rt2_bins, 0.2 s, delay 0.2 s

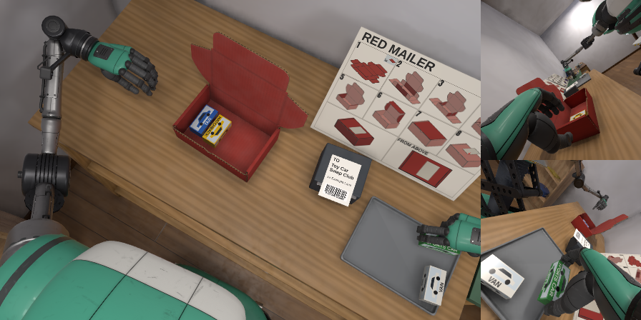R 514 -452 93, 13 9 -99, -14 99 7, 77, tips 15 -1 125, 24 91 126, 7 92 125, -10 42 58, -21 40 52. L 530 335 151, 2 -58 -81, -3 81 -58, 44, tips 15 -18 124, 21 -76 125, 4 -77 126, -13 -77 121, -27 -79 109. Base. Camera 200 -77 960, 31 13 -94, 43 -90 2

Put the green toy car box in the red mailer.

0 129 159 141 128 129 108 89 128 128 128 128 128 128 128 128 128 128 128 128 128 128 128 128 128 128 128 128 128 137 128 128 128 128 128 128 128 128 128 128 128 128 128 128 128 128 128 128
